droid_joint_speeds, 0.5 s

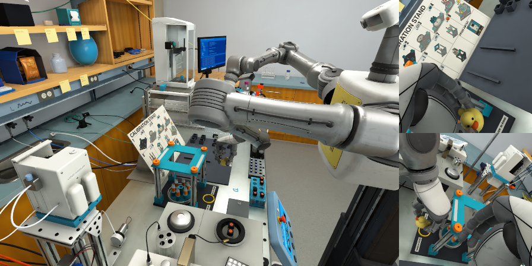R joints 75 86 -68 133 104 -47 -9, 513 -220 358, 0 0 -100, 34 94 0, 39, tips 14 23 134, 26 79 135, 6 79 135, -11 44 71. L joints 95 23 -110 127 38 -75 111, 475 -77 189, 2 17 -99, -90 43 5, 21, tips 16 -33 134, 26 -72 135, 6 -68 134, -11 -47 60. Torso joints 925. Base. Camera 383 707 731, 23 -86 -46, -96 -27 3

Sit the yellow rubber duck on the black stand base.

[0.00, 0.00, 0.00, 0.00, 0.00, 0.00, 0.00, 0.62, 0.000, 0.000, 0.000, 0.000, 0.000, 0.000, 0.000, 0.000, 0.000, 0.000, 0.000, 0.000, -0.36, 0.03, -0.31, -0.31, -0.48, 0.21, 0.01, 0.94, 0.000, 0.003, 0.003, -0.001, 0.000, 0.001, 0.001, -0.002, 0.002, 0.000, 0.000, 0.000, -0.002, 0.000, 0.000, 0.000]
